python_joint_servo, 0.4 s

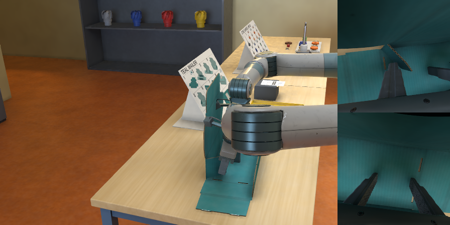R joints 84 21 -89 108 -96 91 -95, 531 -27 795, 0 0 -100, 5 -100 0, 80. L joints 104 45 -116 125 75 -52 90, 553 141 815, 25 -29 -92, 4 -95 32, 0. Torso joints 581. Base. Camera 282 1271 1511, 35 -86 -38, -93 -35 -5
right.servo_j([1.462, 0.365, -1.547, 1.893, -1.676, 1.589, -1.663])
right.gripper.move(0.080)
left.servo_j([1.817, 0.788, -2.019, 2.188, 1.314, -0.909, 1.564])
left.gripper.move(0.000)
torso.move(0.581)
base.move(0.000, 0.000, 0.000)

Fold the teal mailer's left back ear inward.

right.servo_j([1.457, 0.366, -1.551, 1.891, -1.682, 1.585, -1.663])
left.servo_j([1.872, 1.020, -2.050, 2.185, 1.658, -0.920, 1.149])
torso.move(0.578)
